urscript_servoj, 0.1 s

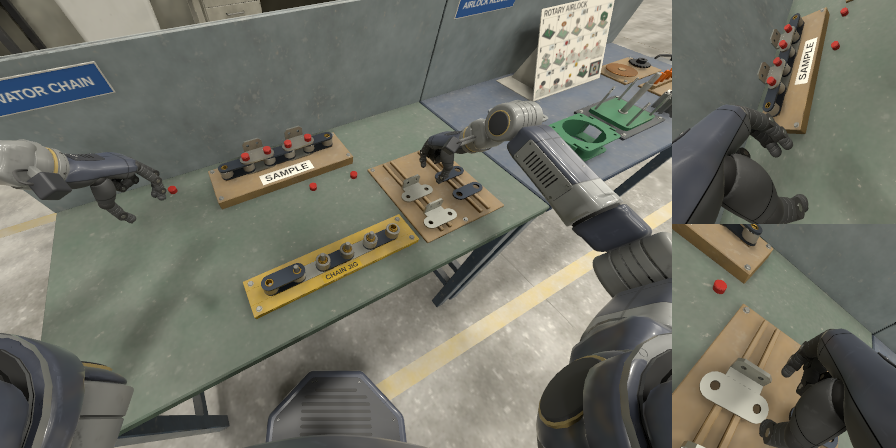R joints 47 71 -73 70 73 -62 -9, 628 -252 945, -1 1 -100, 89 45 0, 32, tips 15 14 124, 15 79 125, 6 43 74, -10 40 66, -21 39 59. L joints 92 88 -78 103 100 -66 -15, 433 368 1042, 0 0 -100, -90 43 0, 49, tips 15 -15 124, 24 -79 126, 6 -79 126, -10 -40 66, -21 -39 60. Torso joints 585. Base. Head 0 54. Camera 106 1 1436, 58 0 -81, 0 -100 0
servoj([0.8210, 1.2401, -1.2793, 1.2213, 1.2676, -1.0785, -0.1637]) # right
rq_move(169) # right
set_thumb([0.015, 0.014, 0.124]) # right
set_index([0.015, 0.079, 0.125]) # right
set_middle([0.006, 0.043, 0.074]) # right
set_ring([-0.010, 0.040, 0.066]) # right
set_little([-0.021, 0.039, 0.059]) # right
servoj([1.6029, 1.5304, -1.3672, 1.8051, 1.7434, -1.1519, -0.2651]) # left
rq_move(126) # left
set_thumb([0.015, -0.015, 0.124]) # left
set_index([0.024, -0.079, 0.126]) # left
set_middle([0.006, -0.079, 0.126]) # left
set_ring([-0.010, -0.040, 0.066]) # left
set_little([-0.021, -0.039, 0.060]) # left
set_torso([0.585])
set_base([0.000, 0.000, 0.0000])
set_head([-0.0003, 0.9484])

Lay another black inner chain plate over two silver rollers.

servoj([0.7708, 1.2791, -1.2383, 0.9945, 1.3670, -1.0639, -0.3607]) # right
rq_move(170) # right
set_ring([-0.010, 0.040, 0.065]) # right
servoj([1.6028, 1.5322, -1.3651, 1.8047, 1.7455, -1.1537, -0.2648]) # left
rq_move(124) # left
set_thumb([0.015, -0.014, 0.124]) # left
set_ring([-0.010, -0.041, 0.066]) # left
set_little([-0.021, -0.039, 0.059]) # left
set_torso([0.584])
set_base([0.000, 0.000, 0.0001])
